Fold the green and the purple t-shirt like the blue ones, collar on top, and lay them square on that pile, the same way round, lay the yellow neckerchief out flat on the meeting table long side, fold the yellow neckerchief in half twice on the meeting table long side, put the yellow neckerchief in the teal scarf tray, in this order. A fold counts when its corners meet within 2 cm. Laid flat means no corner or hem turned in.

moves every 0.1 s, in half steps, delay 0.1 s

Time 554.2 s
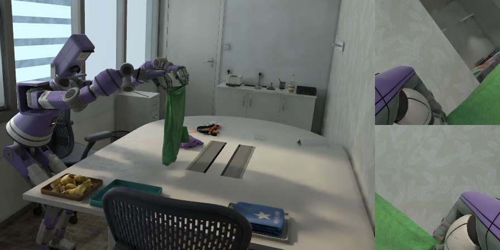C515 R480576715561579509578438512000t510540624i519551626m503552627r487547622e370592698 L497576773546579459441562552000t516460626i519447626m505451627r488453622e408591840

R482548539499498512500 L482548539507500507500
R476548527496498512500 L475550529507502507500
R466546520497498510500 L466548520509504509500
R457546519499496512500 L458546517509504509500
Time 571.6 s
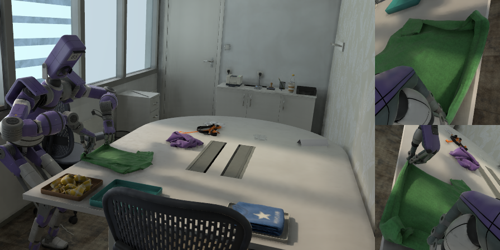C515 R369670743500600500570500572000t514546624i522552626m504550625r487551621e304626670 L382681811490598519454479586000t517459626i519447626m505451627r488453622e365622897

Rt503513495i499489496m501496498
Rt503513495
Rt503514494i498488495
Rt502511496i498490496m500496498
hold
Rt503511495
Rt502510496i498491496
Rt502511496
Rt503513495i499489496m500495498
Rt503515494i499488495m501495497
Rt503511496i499490496m501496498
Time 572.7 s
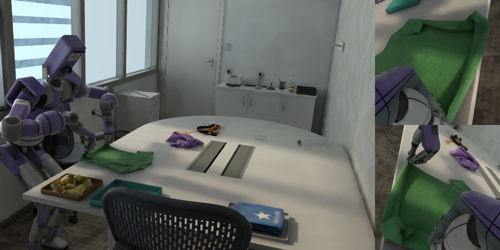C515 R369670743500600500570500572000t514547623i521552626m504550625r487551621e304626670 L382681811490598519454479586000t517459626i519447626m505451627r488453622e365622897

R500502503500498500500t502508497i498492497m501497498r500501501
R502506511500494500500t502498499i499500499m500504499r500507501
R504510525500488500500t501485501i500512500m500513500r500515501
R506518533500482500500t501478501i500516500m500516501r500518500
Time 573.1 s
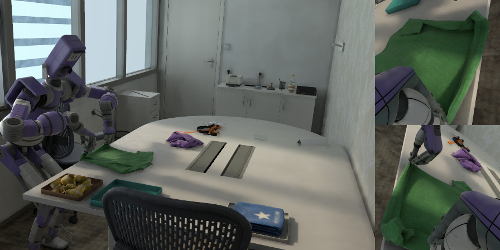C515 R370671745500600500567500574000t514545623i521554626m504553625r487555622e305626670 L382681811490598519454478586000t517459626i519447626m505451627r488453622e365622897

R506524536500478500500t501480502i500515500m500515501r500512499e537518517
R506526533500476500500t500489500m500508500r500506499
R505526523500476500500
R501530516500478500500
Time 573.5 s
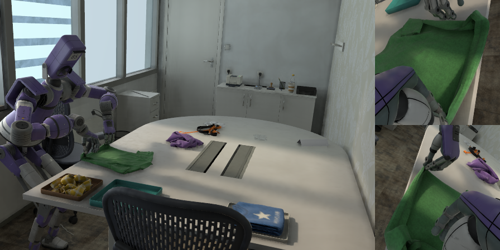C515 R371676752500600500554500584031t515524624i521570626m504570625r487570621e312631673 L382681811490598519454478586000t517459626i519447626m505451627r488453622e365622897

R501530508500482500500
R502532504500490500500
R500536500
R500532500
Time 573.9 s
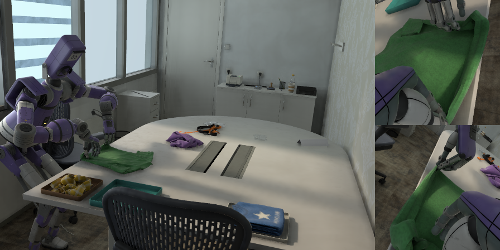C515 R372684754500600500544500590032t515523624i521570626m504570625r487571621e315634675 L382681811490598519454478586000t517459626i519447626m505451627r488453622e365622897

R501522498
hold
R500502500
hold
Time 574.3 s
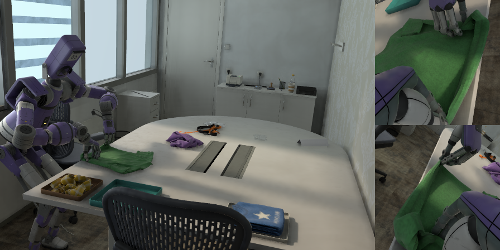C515 R372687754500600500545500590032t515523624i521570626m504570625r487571621e314636676 L382681811490598519454479586000t517459626i519447626m505451627r488453622e365622897

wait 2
Rt500504500i500495500m500496500r500497500
Rt500505500i500494500m500495500r500496500
Rt500505500i500494500m500495500r500496500
Rt500504500i500493500m500495500r500496500
Rt500504500i500494500m500495500r500496500
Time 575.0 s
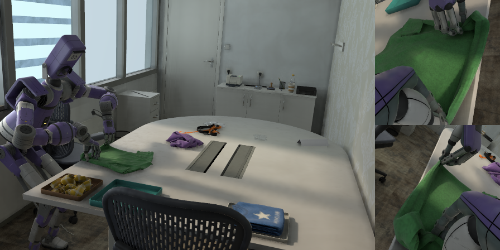C515 R372687754500600500545500590024t515527624i521565626m504566625r487568621e314636676 L382681811490598519454478586000t517459626i519447626m505451627r488453622e365622897

Rt500504500i500493499m500495499r500496500
Rt500504500i500493499m500495499r500496500
Rt500504500i500494500m500495500r500496500
Rt500504500i500496500r500495500
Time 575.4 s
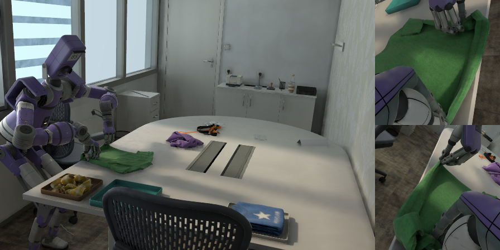C515 R372687754500600500545500590011t515532624i521556625m504559625r487562621e314636676 L382681811490598519454478586000t517459626i519447626m505451627r488453622e365622897

Rt500504500i500495500m500496500r500495500
Rt500505500i500494499m500495500r500495500
Rt500505500i500494498m500495500r500495500
Rt500506500m500495500r500495500
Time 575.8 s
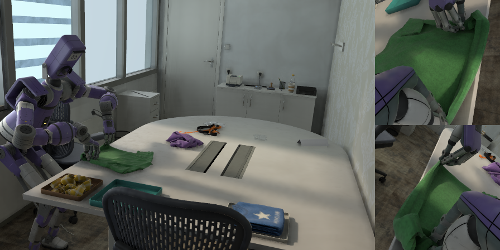C515 R372687754500600500545500590003t515535625i521552626m504555625r487557621e314636676 L382681811490598519454478586000t517459626i519447626m505451627r488453622e365622897

Rt500503499m500495500r500495500
Rt500507498i499497499m500499499r500494500
Rt501516495i499492497m500497498
Rt502524491i498487495m500495497
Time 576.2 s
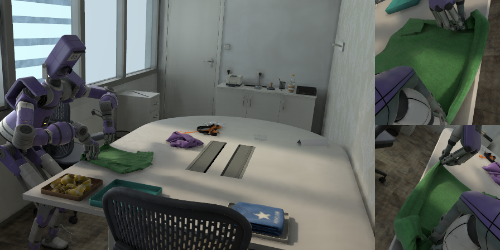C515 R372687754500600500545500590000t515535625i522551626m504550626r487549622e314636676 L382681811490598519454479586000t517459626i519447626m505451627r488453622e365622897

R500498500t503527489i498485494m501493497
R498484496500504500500
R497468490500510500500
R495460489500512500500t503527489i497485493m500493496
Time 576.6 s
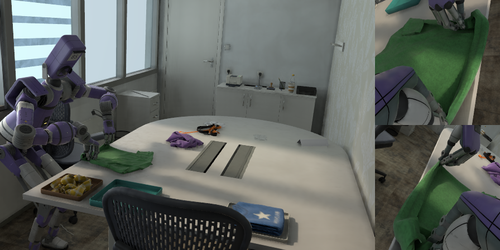C515 R371686754500600500545500589000t515537625i522550626m505550626r487547622e314635676 L382681811490598519454478586000t517459626i519447626m505451627r488453622e365622897

R495460489500510500500
R499476494500506500500i496486494
R501490498
Ri493489495
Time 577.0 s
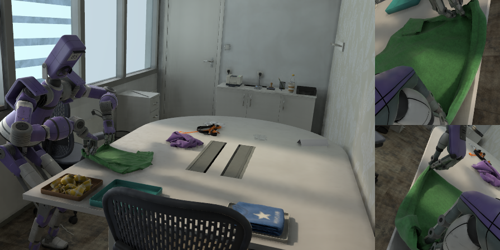C515 R371678752500600500552500585000t514539625i527548625m504550625r487547622e312632674 L382681811490598519454479586000t517459626i519447626m505451627r488453622e365622897

hold
Ri494488495
Ri496486494
Ri498485493
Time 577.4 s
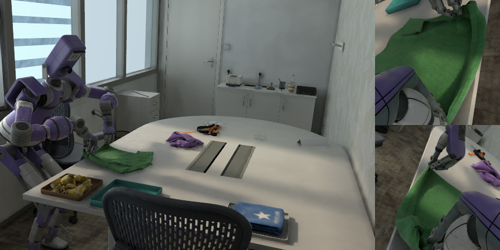C515 R371678752500600500552500585000t512539624i521550626m504551626r487547622e312632674 L382681811490598519454478586000t517459626i519447626m505451627r488453622e365622897

hold
hold
Rt505524490i494490496
hold
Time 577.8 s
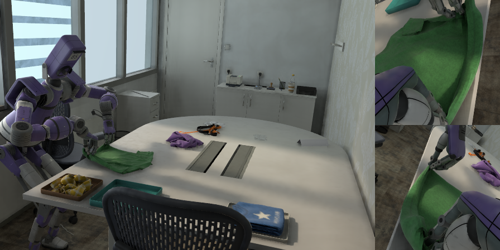C515 R371678752500600500552500585000t513540624i526546624m504552626r487547622e312632674 L382681811490598519454478586000t517459626i519447626m505451627r488453622e365622897

Ri495489495
Ri498486494
hold
hold
